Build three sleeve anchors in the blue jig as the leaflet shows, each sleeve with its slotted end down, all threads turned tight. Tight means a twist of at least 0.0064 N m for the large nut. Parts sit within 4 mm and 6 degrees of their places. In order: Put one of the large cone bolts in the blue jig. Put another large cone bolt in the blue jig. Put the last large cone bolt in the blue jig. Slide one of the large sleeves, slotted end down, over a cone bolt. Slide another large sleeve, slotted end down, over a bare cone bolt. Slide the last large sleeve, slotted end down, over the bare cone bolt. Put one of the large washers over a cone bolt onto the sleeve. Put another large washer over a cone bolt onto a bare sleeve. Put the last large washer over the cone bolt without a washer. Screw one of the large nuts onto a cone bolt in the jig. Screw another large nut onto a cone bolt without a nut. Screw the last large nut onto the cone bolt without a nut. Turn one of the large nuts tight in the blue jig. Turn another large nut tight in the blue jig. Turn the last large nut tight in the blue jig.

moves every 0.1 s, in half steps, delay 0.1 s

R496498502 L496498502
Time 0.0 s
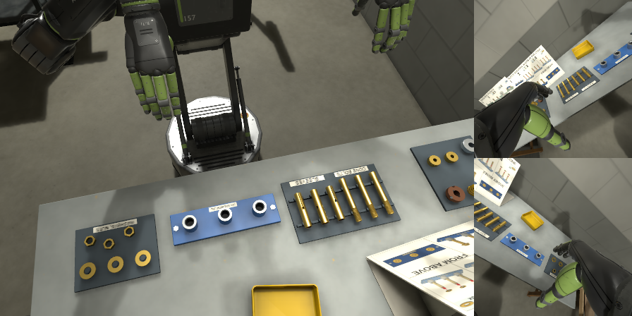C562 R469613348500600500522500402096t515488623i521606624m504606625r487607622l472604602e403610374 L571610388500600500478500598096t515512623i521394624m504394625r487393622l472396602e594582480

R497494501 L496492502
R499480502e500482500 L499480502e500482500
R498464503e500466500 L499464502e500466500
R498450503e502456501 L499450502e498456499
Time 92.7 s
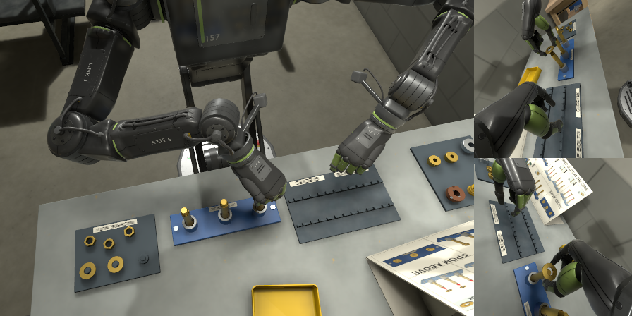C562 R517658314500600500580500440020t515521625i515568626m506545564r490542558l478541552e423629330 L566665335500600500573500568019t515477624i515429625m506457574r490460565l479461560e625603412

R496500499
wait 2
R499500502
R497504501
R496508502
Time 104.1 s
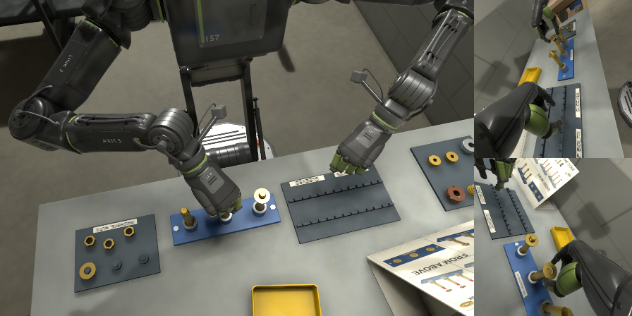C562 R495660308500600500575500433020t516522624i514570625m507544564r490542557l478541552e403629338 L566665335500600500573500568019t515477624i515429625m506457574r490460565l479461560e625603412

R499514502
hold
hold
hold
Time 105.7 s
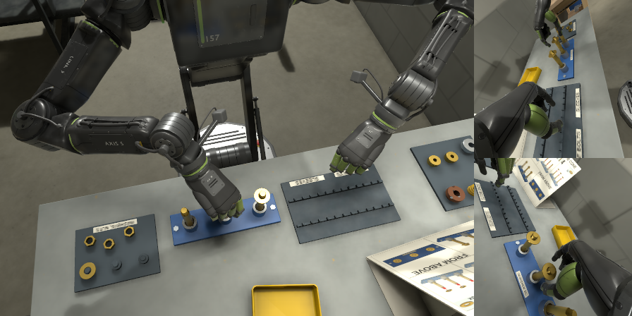C562 R495663308500600500575500433033t515513624i515580626m507543573r490541564l478540558e403630338 L566665335500600500573500568019t515477624i515429625m506457574r490460565l479461560e625603412

R493458500m500500501r500500501
R483442501l500499501
R460446495
R428472485500498500500
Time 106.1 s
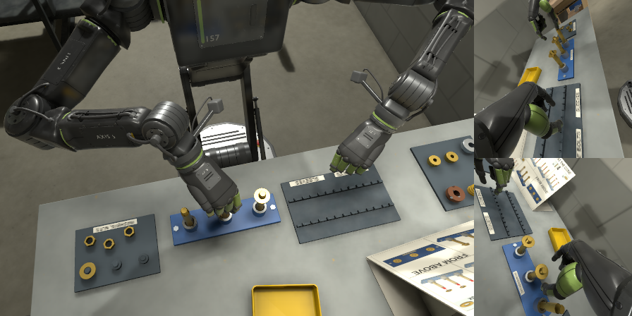C562 R492653308500600500575500433033t515513624i515580626m507543574r490541565l478539559e402626338 L566665335500600500573500568019t515477624i515429625m506457574r490460565l479461560e625603412

R402492478500496500500
R392502478e421478560
R393502476500498500500
R396504476500496500500
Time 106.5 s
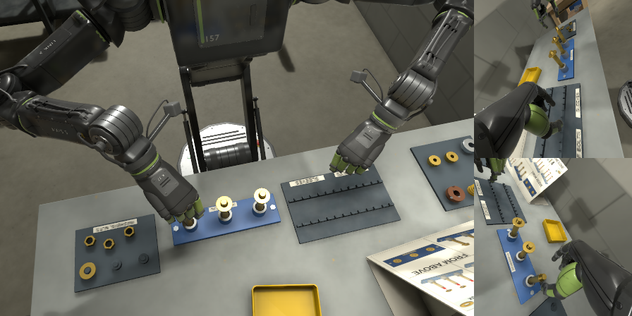C562 R472652303500600500576500435033t515513624i515580626m507543574r490541566l478539559e387622347 L566665335500600500573500568019t515477624i515429625m506457574r490460565l479461560e625603412

R400510474
R404518472500498500500
R408524465500498500500
R411532457500496500500
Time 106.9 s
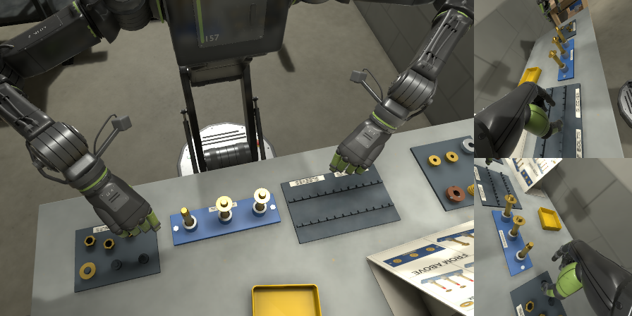C562 R450655296500600500577500436033t515513624i515580626m507543574r490541566l478539559e376618359 L566665335500600500573500568019t515477624i515429625m506457574r490460565l479461560e625603412

R413536454
R416536453500498500500
R416536453499498502500
R419536455499496502500
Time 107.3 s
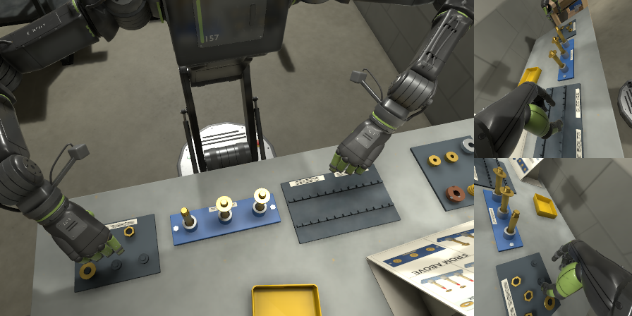C562 R432663286501600500578500438033t515513624i515580626m507543574r490541566l478539559e373618364 L566665335500600500573500568019t515477624i515429625m506457574r490460565l479461560e625603412

R424536459
R429540462499498502500
R448548473499498502500e513514484
R475556488e509514489
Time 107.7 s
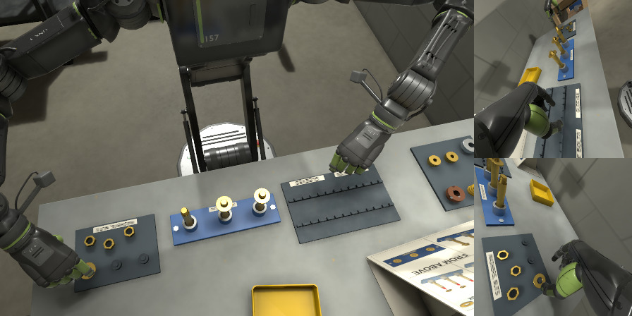C562 R416672277500600500580500440033t515513624i515580626m507543574r490541566l478539559e375621362 L566665335500600500573500568019t515477624i515429625m506457574r490460565l479461560e625603412

R494546498
R501522503
hold
hold
